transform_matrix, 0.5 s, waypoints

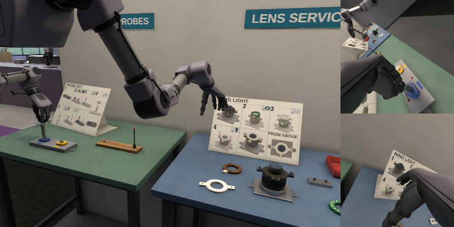R 585 -428 1120, 7 2 -100, 91 -41 5, 96, tips 15 -12 123, 26 105 124, 5 106 125, -16 106 122, -40 102 103. L 388 409 1016, 2 6 -100, 10 99 6, 8, tips 15 -33 124, 21 -55 125, 5 -56 125, -12 -43 56, -28 -40 51. Base. Camera -449 -623 1399, 90 34 -28, 36 -93 2
right matrix: 0.411 0.909 0.069 0.585 0.910 -0.413 0.025 -0.428 0.051 0.052 -0.997 1.120; gripper: 0.096; thumb: 0.015 -0.012 0.123; index: 0.026 0.105 0.124; middle: 0.005 0.106 0.125; ring: -0.016 0.106 0.122; little: -0.040 0.102 0.103
left matrix: -0.995 0.099 0.015 0.388 0.100 0.993 0.056 0.409 -0.010 0.057 -0.998 1.016; gripper: 0.008; thumb: 0.015 -0.033 0.124; index: 0.021 -0.055 0.125; middle: 0.005 -0.056 0.125; ring: -0.012 -0.043 0.056; little: -0.028 -0.040 0.051
base: 0.000 0.000 0.000

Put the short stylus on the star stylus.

right matrix: 0.411 0.909 0.068 0.584 0.910 -0.413 0.027 -0.428 0.053 0.051 -0.997 1.120
left matrix: -0.921 -0.389 -0.024 0.388 -0.390 0.920 0.046 0.409 0.004 0.052 -0.999 1.016; gripper: 0.011; thumb: 0.015 -0.032 0.124; index: 0.021 -0.057 0.125; middle: 0.005 -0.058 0.125; little: -0.027 -0.040 0.051
